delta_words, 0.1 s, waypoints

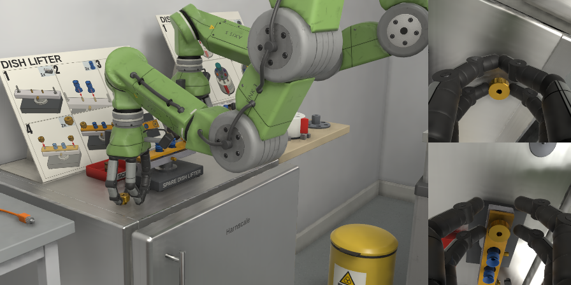R -55 332 1281, 0 100 0, 90 0 -43, 32, tips 18 -24 147, 18 24 147, -18 24 147, -18 -24 146. L -163 404 1052, 0 100 1, -30 1 -95, 0, tips 18 4 145, 18 -6 146, -18 -17 146, -18 17 146. Base. Camera 422, 0 27 96, 100 -1 0

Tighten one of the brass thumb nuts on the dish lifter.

R left 15 near 1 ccw 51 close 1t500500500i500500500m500500500r500499500 L right 0 tipaway 0t500485492i500523487m500525489r500475489 B500499500
